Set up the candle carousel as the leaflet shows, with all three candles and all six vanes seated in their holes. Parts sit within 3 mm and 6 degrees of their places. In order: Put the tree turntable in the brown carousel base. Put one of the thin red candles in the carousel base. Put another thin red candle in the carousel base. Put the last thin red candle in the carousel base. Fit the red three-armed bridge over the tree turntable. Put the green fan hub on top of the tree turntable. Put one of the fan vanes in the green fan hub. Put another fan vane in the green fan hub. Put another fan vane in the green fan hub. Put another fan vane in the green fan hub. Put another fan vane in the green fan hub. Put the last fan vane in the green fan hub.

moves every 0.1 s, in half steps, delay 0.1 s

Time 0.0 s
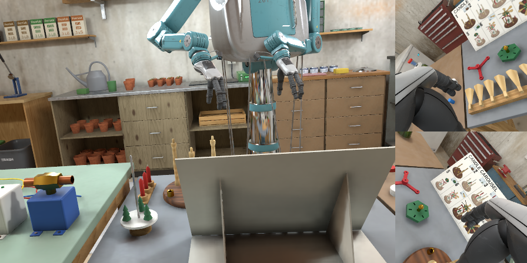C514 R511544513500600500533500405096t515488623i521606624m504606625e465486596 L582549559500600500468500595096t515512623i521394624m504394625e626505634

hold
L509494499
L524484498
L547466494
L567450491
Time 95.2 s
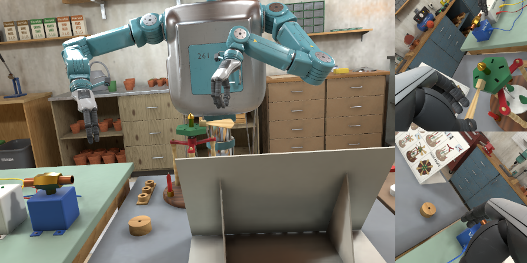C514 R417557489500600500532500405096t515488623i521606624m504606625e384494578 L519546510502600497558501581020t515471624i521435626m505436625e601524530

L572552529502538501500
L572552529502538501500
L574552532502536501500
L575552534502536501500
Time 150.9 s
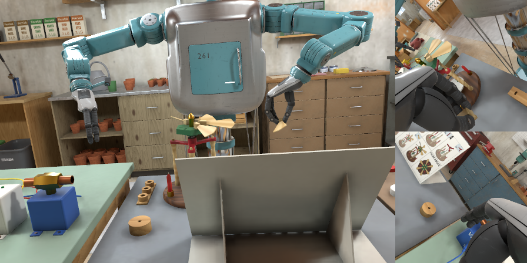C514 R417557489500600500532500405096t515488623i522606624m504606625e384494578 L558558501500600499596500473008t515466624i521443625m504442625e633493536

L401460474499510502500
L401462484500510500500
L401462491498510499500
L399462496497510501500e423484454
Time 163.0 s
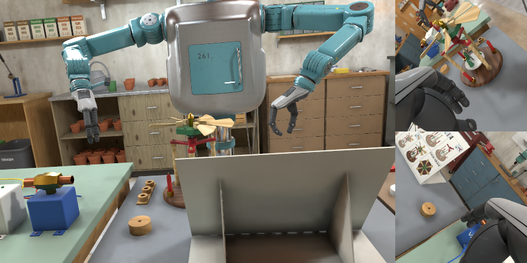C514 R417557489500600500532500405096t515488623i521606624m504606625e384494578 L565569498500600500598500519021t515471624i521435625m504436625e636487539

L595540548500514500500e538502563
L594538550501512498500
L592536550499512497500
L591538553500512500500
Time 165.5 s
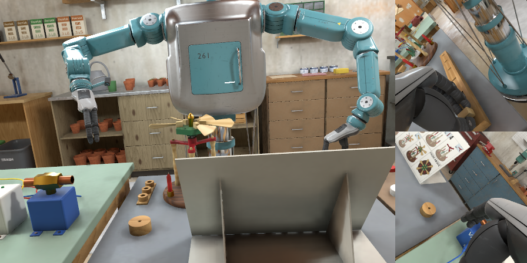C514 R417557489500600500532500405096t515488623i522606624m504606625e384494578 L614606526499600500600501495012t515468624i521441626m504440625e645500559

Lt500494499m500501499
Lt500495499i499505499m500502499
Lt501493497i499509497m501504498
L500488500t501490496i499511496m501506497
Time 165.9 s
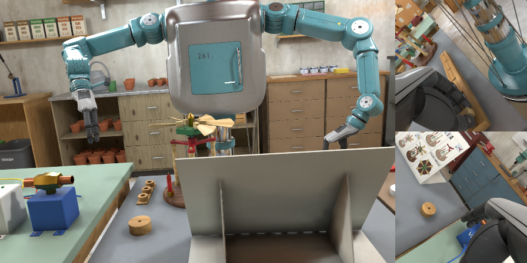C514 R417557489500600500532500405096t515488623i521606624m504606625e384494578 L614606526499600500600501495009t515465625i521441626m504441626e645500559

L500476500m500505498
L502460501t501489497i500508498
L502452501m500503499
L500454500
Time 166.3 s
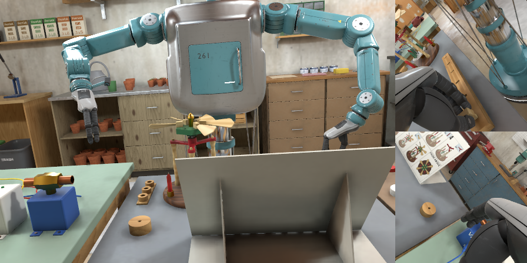C514 R417557489500600500532500405096t515488623i521606624m504606625e384494578 L614602526500600500600500495008t515466624i521444626m504443625e646496561

L498464499
L501480498
L500494500500500500500
hold
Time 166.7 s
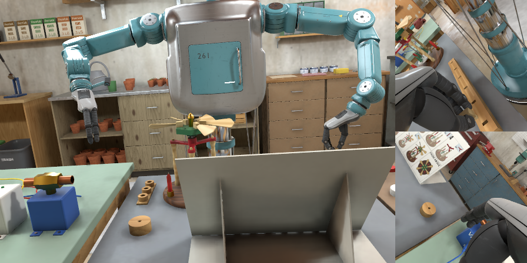C514 R417557489500600500532500405096t515488623i521606624m504606625e384494578 L614594526500600500600500495008t515466624i522444626m504443626e649492564

L500500500
hold
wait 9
L482490496500502500500
L463480490500504500500
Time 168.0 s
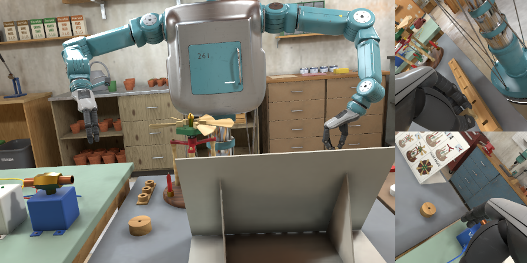C514 R417557489500600500532500405096t515488623i521606624m504606625e384494578 L614594526500600500600500495008t515466624i522444626m504443626e649492564

L440468484500506500500
L422458481500506500500
L408450476500508500500e493486472
L402444476500508500500
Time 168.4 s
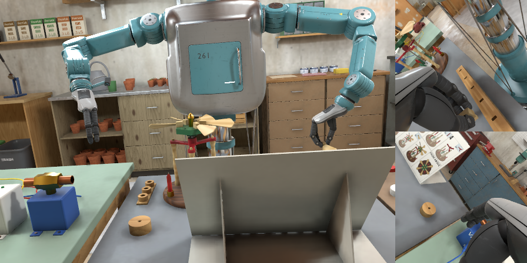C514 R417557489500600500532500405096t515488623i521606624m504606625e384494578 L600587522500600500600500491008t515466624i522444626m504443626e648490563

L402442476500508500500
L404444481499508502500
L405444479499508502500
L405442479500510500500
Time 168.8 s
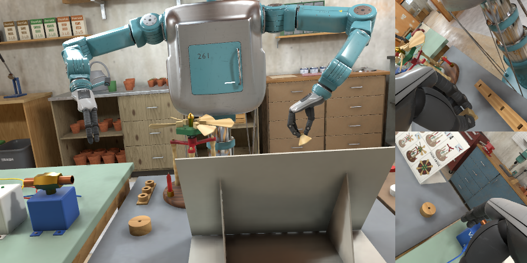C514 R417557489500600500532500405096t515488623i521606624m504606625e384494578 L580575517500600499599500484008t515466624i522444626m504443626e646489554

L404442477500510500500e464488435
L404444477499508502500e459484433
L407444476499508502500
L408444476499508502500
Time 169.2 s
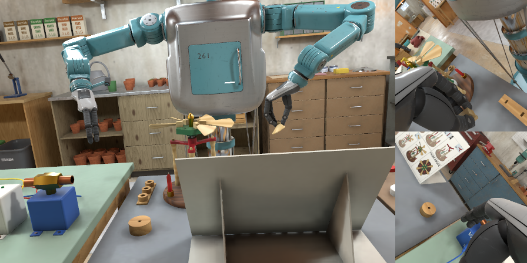C514 R417557489500600500532500405096t515488623i521606624m504606625e384494578 L559563512500600499597500478008t515466624i522444626m504443626e638486541

L410444477500508500500
L410444477500508500500
L408446476499508502500t502489497i499508497e429474439
L406446478499508502500e425474444
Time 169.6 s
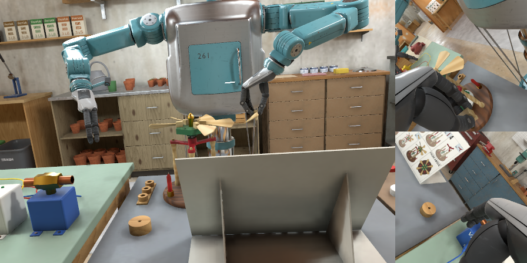C514 R417557489500600500532500405096t515488623i521606624m504606625e384494578 L540551507500600499596500472008t515466624i522444626m504443626e627483528

L404446477500508500500e419476448
L404444477499510502500e415478453
L404446477499510502500
L404446477497508501500
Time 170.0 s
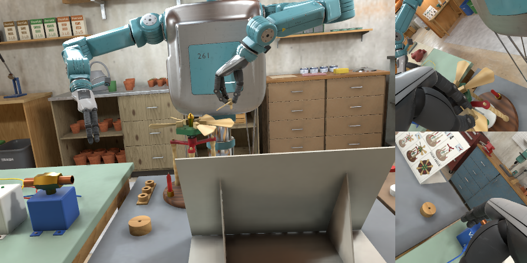C514 R417557489500600500532500405096t515488623i521606624m504606625e384494578 L522540503500600499594500466008t515466624i522444626m504443625e610478517

L405444479498508499500
L407444480500508500500
L405452479499508502500e399480486
L407472480497510501500
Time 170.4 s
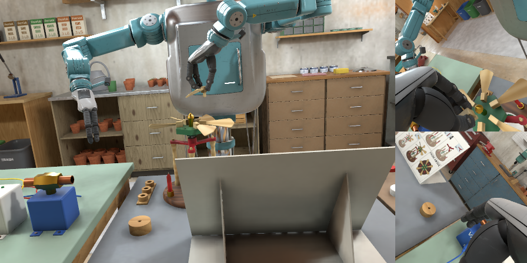C514 R417557489500600500532500405096t515488623i521606624m504606625e384494578 L500527498500600499591500460008t515466624i522444626m504443625e590474511

L429524484497512501500
L455578489499512502500
L481598493499510502500
L497594497498506499500e482550504
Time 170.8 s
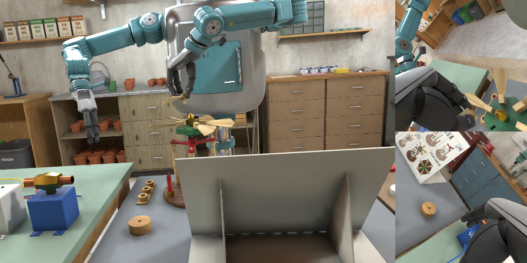C514 R417557489500600500532500405096t515488623i521606624m504606625e384493578 L486535495499600499588500452008t515466624i522444626m504443625e572478510

L502574501498504499500e490534503
L500550500
L500524500
hold
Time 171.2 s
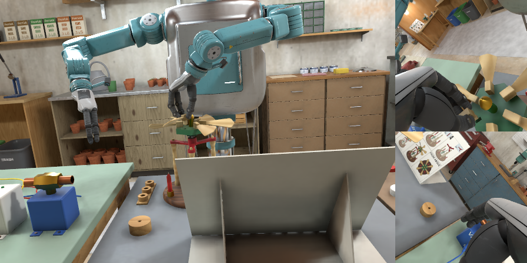C514 R417557489500600500532500405096t515488623i521606624m504606625e384494578 L486549495499600498586500450008t515466624i522444626m504443625e569487510

hold
L500500500
hold
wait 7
L497504501500502500500
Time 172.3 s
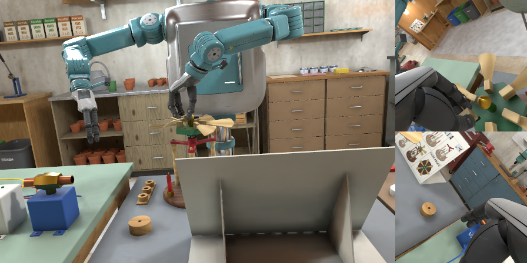C514 R417557489500600500532500405096t515488623i521606624m504606625e384494578 L486549495499600498586500450008t515466624i522444626m504443625e569487510

L496508500502504501500
L496508500502504501500
L497508501500502500500
L497508501
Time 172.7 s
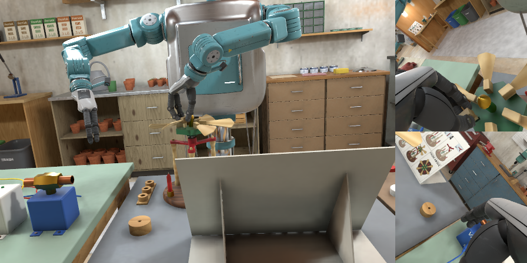C514 R417557489500600500532500405096t515488623i522606624m504606625e384494578 L486551495499600499585500448008t515466624i522444626m504443625e567489511

L500510500
hold
hold
hold
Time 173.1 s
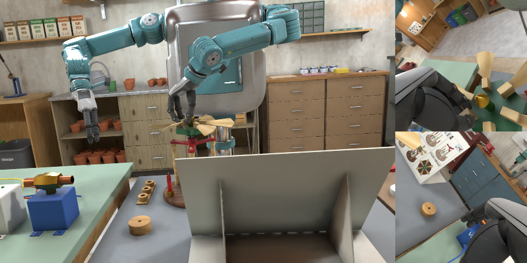C514 R417557489500600500532500405096t515488623i521606624m504606625e384494578 L486552495499600498585500448008t515466624i522444626m504443625e567490511

L500500500
hold
hold
hold
Li499508496m500502499
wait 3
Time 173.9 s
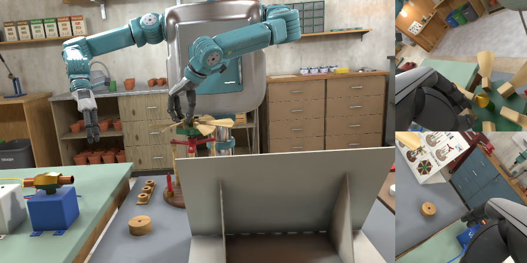C514 R417557489500600500532500405096t515488623i522606624m504606625e384494578 L486552495499600498585500448008t515466624i522444625m504442626e567490511

hold
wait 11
L501508498
L499514497501498498500
L499516497503496497500
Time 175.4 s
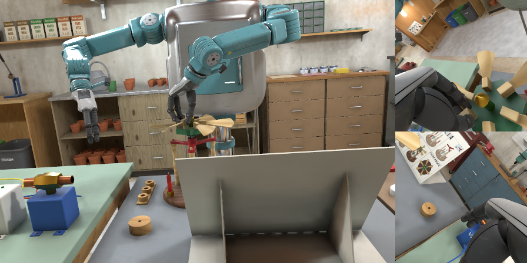C514 R417557489500600500532500405096t515488623i521606624m504606625e384494578 L486553495499600498585500448008t515466624i522444625m504442626e567490511

L499512497
L501508498
L500504500
hold
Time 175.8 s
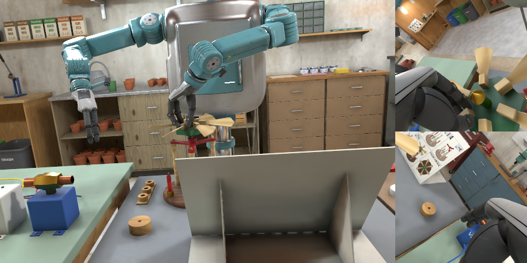C514 R417557489500600500532500405096t515488623i521606624m504606625e384494578 L485555494500600500586500449008t515466624i522444625m504442626e565492512

hold
hold
L500502500t502491497i499506498
Lt501497499i500502499m500501500
L500502500t500501500i500499500m500499500
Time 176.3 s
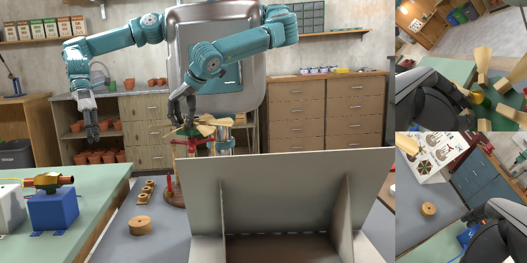C514 R417557489500600500532500405096t515488623i522606624m504606625e384494578 L485556494500600500586500449008t515466624i521443625m504442626e565492512

Lt500501500i500499500
Lt500502500i500499500m500498500
Lt500502500i500498500m500497500
Lt500505500i500494500m500494500
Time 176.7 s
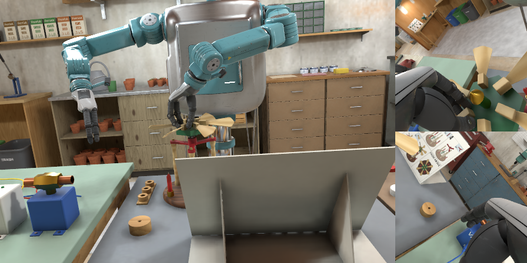C514 R417557489500600500532500405096t515488623i521606624m504606625e384494578 L485556494500600500586500449011t515468624i521442625m504441626e565492512

L500498500t500503500
L500484500
L501466498
L501446498
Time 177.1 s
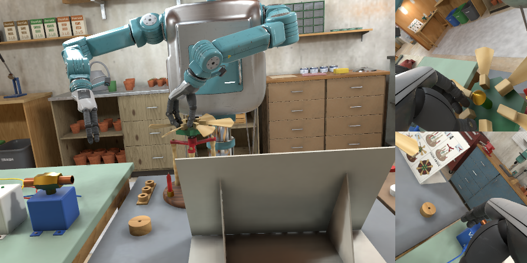C514 R417557489500600500532500405096t515488623i521606624m504606625e384494578 L485554495500600500586500449021t515471624i521436625m504435626e566492511

L506432500t500502500i500498500m500498500e515456493
L531428507t500508500i500492500m500493500e544450491
L561430514t500513500i500487500m500488500e574452491
L578434519t500516500i500484500m500484500e591456498
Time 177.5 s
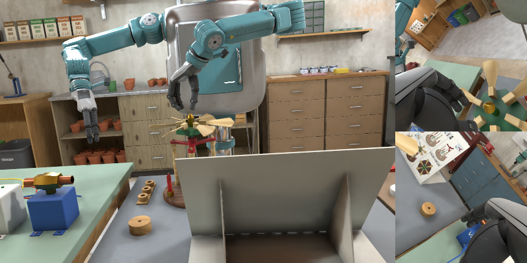C514 R417557489500600500532500405096t515488623i521606624m504606625e384493578 L490540495500600499586500449030t515476624i522431626m504430626e571483510

L584438521t500517500i500483500m500483500e590460504
L582442520t500518500i500483500m500483500e588464511
L578448519t500518500i499485500m500483500
L563458515t500517499i499486500m500483500
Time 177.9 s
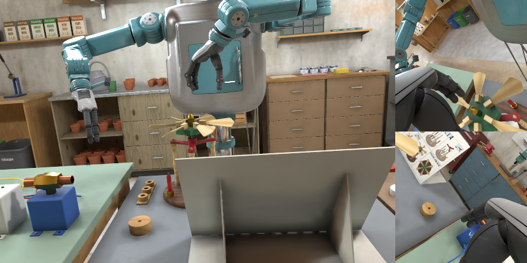C514 R417557489500600500532500405096t515488623i521606624m504606625e384493578 L507527499500600499586500449074t515497625i522409626m504409626e590474511

L541472509t500512498i500491499m500488499
L520486503i500493498
Li500496499
hold
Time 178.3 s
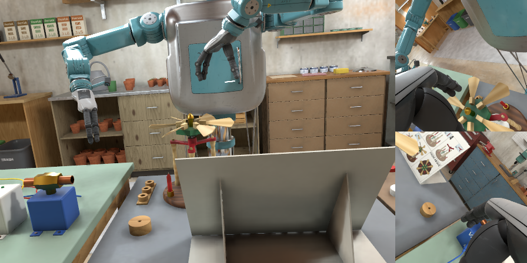C514 R417557489500600500532500405096t515488623i521606624m504606625e384493578 L515522501500600500586500449096t515512623i521396624m504394625e599472513

hold
hold
hold
hold
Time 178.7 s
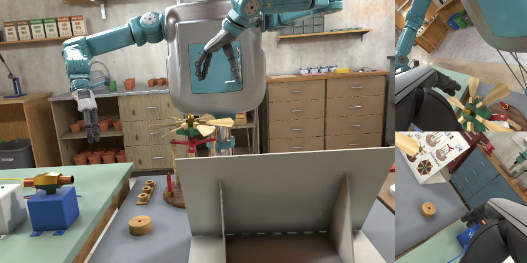C514 R417557489500600500532500405096t515488623i522606624m504606625e384493578 L515522501500600500586500449096t515513623i521394624m504394625e599472513

hold
hold
hold
hold
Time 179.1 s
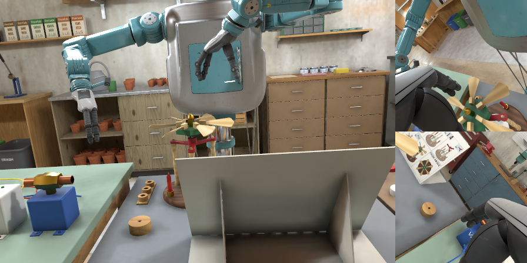C514 R417557489500600500532500405096t515488623i521606624m504606625e384493578 L515522501500600500586500449096t515513623i521394624m504394625e599472513

hold
hold
hold
hold
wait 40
done
